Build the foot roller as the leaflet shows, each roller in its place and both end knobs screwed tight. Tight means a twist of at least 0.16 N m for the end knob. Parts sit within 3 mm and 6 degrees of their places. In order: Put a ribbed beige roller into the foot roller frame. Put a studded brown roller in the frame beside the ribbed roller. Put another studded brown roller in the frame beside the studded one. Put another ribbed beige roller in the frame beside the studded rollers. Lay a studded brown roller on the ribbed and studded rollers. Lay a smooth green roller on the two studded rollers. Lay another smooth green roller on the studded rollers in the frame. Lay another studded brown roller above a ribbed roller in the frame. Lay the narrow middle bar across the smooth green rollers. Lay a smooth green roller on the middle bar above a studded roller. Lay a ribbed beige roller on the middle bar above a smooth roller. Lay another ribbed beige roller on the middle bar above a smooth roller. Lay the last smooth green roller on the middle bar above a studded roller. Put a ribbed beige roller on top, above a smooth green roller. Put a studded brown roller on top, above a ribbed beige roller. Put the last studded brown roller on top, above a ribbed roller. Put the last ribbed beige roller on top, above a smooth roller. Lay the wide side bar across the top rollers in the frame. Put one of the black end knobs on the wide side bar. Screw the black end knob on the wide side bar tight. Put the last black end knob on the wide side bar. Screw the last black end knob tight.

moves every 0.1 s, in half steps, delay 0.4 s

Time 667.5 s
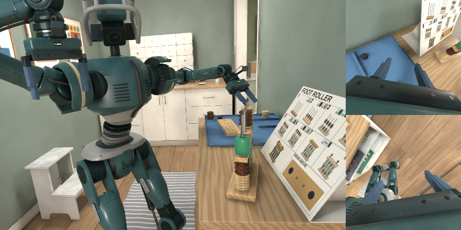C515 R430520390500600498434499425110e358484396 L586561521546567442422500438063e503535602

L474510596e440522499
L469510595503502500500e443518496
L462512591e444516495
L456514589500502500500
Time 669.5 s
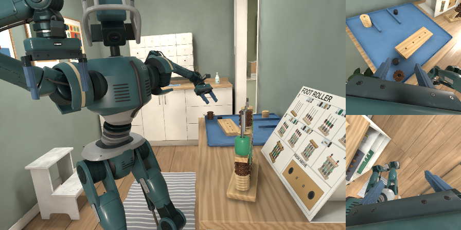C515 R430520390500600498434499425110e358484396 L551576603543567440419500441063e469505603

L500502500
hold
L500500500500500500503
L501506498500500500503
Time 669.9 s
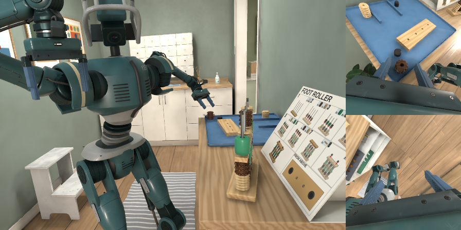C515 R430520390500600498434499425110e358484396 L549583605543567440419500442063e472505603

L503516497500500500495
L505526494
L506534492
L506538492
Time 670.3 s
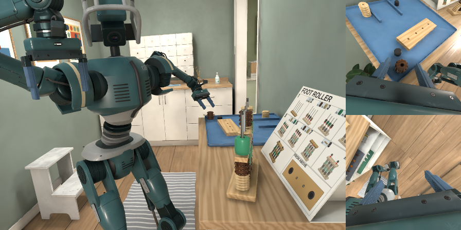C515 R430520390500600498434499425110e358484396 L549584605543568440419500442066e473506603

L506538492
L505532494
L502524494
L501516496
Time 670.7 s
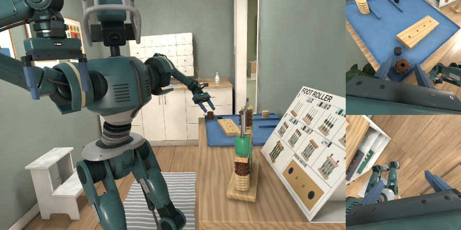C515 R430520390500600498434499425110e358484396 L550589604543568440419500442061e474508604

L503512497
hold
hold
L500500500500500500460
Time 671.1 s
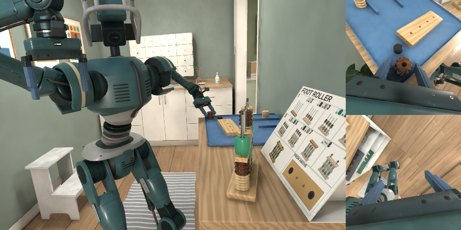C515 R430520390500600498434499425110e358484396 L551595603543567440419500442061e475513605

L500500500500500500460
L500500500500500500460
L500500500500500500460
L500500500500500500490
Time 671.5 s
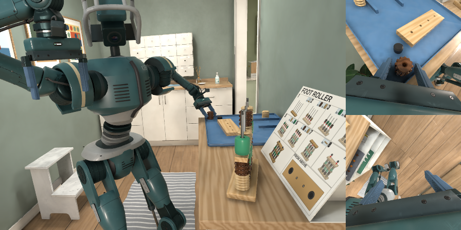C515 R430520390500600498434499425110e358484396 L551596603543568440419500442060e476514605

L500500500500500500490
L500500500500500500490
hold
hold
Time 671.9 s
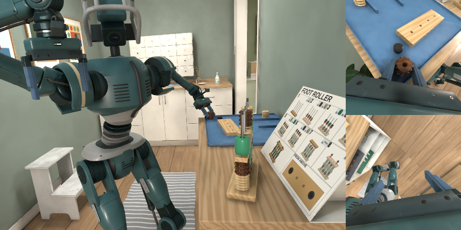C515 R430520390500600498434499425110e358484396 L551596603543568440419500442041e476514605

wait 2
L501484498
L501466498
L504444495
L506432490
L511424483
L514426480
L510452485
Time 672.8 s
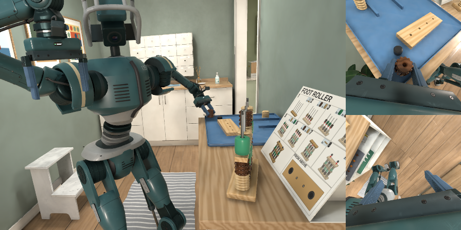C515 R430520390500600498434499425110e358484396 L552590602543568440419500442041e475509604

hold
hold
hold
hold
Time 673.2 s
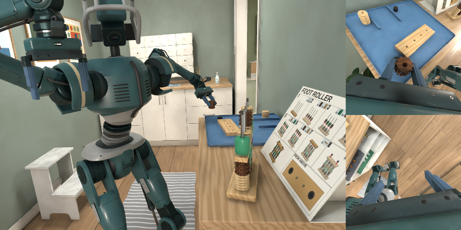C515 R430520390500600498434499425110e358484396 L554576599543568441419500442041e473500602

L502502494
L509508484500502500500e500508503
L514514468e496522507
L522520450500504500500e492540509
L532522435502506501500e494554510
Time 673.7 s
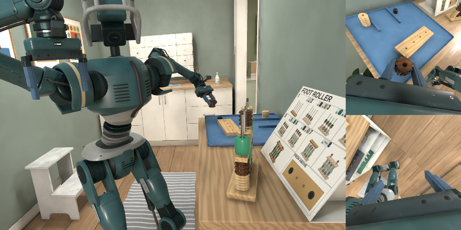C515 R430520390500600498434499425110e358484396 L554576599543568440419500442041e473500602

L541518424502506501500e501566511
L551508415500504500500e508572512
L560500412e518576510
Re498502499 L567486412e532572506
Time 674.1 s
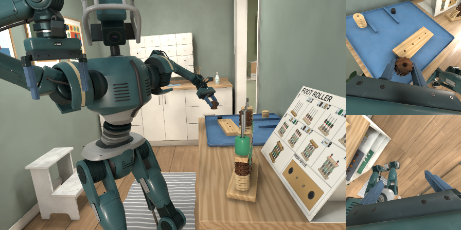C515 R430520390500600498434499425110e358484396 L557580591542568439417500444041e472508604

L567474421500496500500e540568502
L566462435500492500500e543554499
L558460447500488500500e544538498
L550458456500488500500e538528498
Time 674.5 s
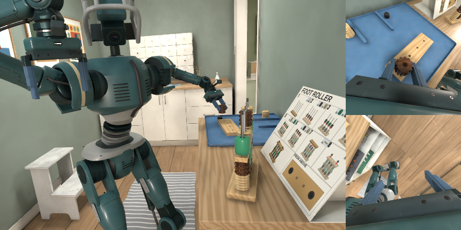C515 R430520390500600498434499425110e358484396 L569581573540568438416500446041e476523606

L539462467500490500500e531520498
L527470478498492499500e524514497
L515482489e513506498
L505494497
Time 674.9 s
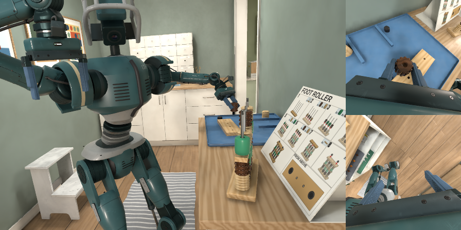C515 R430520390500600498434499425110e358484396 L582574560543568441419500441041e485532605

hold
hold
L500500497
L500494487
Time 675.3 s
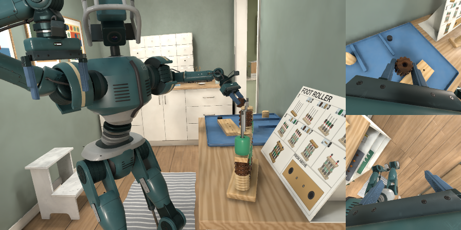C515 R430520390500600498434499425110e358484396 L587568556546568443422500437041e488534605

L501488474500498500500
L501480456
L504472440500496500500
L504460422500494500500e533478499
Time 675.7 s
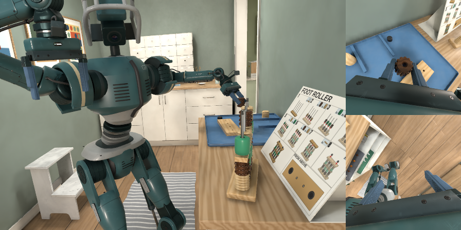C515 R430520390500600498434499425110e358484396 L587568554546568442422500437041e488533605

L504454412500494500500e542478497
L501452406500494500500e551478493
L500454408500494500500e556478490
L498456409498492499500e561482484
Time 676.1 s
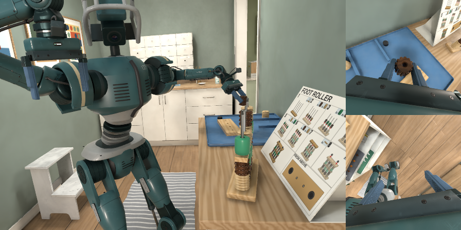C515 R430520390500600498434499425110e358484396 L587563545547568444424500436041e491530605

L498456409498492499500
L496456410499492502500
L493460410499492502500
L486460412500490500500
